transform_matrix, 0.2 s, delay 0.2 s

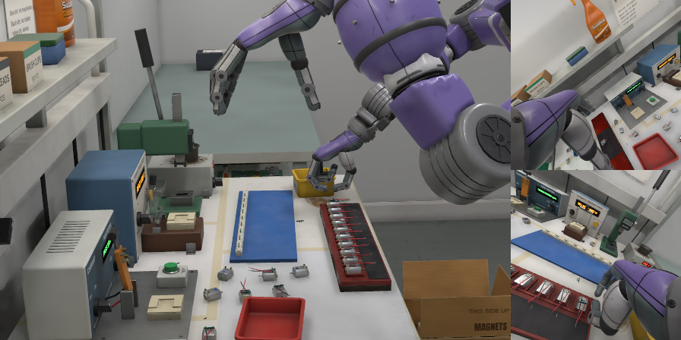R 430 -344 47, 4 13 -99, 100 -6 3, 1, tips 18 35 106, 19 58 108, 6 43 74, -10 40 66. L 534 263 370, 0 0 -100, -100 0 0, 96, tips 15 12 123, 21 -106 124, 4 -106 125, -13 -107 122. Base. Camera 492 1248 570, 6 -96 -28, -100 -5 -3
right matrix: 0.051 0.998 0.038 0.430 0.990 -0.056 0.127 -0.344 0.129 0.031 -0.991 0.047; gripper: 0.001; thumb: 0.018 0.035 0.106; index: 0.019 0.058 0.108; middle: 0.006 0.043 0.074; ring: -0.010 0.040 0.066
left matrix: 0.000 -1.000 0.002 0.534 -1.000 0.000 -0.002 0.263 0.002 -0.002 -1.000 0.370; gripper: 0.096; thumb: 0.015 0.012 0.123; index: 0.021 -0.106 0.124; middle: 0.004 -0.106 0.125; ring: -0.013 -0.107 0.122
base: 0.000 0.000 0.000

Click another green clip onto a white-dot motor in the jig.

right matrix: 0.052 0.998 0.037 0.439 0.990 -0.056 0.127 -0.348 0.128 0.030 -0.991 0.053; middle: 0.006 0.043 0.073
left matrix: 0.001 -1.000 0.001 0.534 -1.000 -0.001 -0.002 0.264 0.002 -0.001 -1.000 0.370
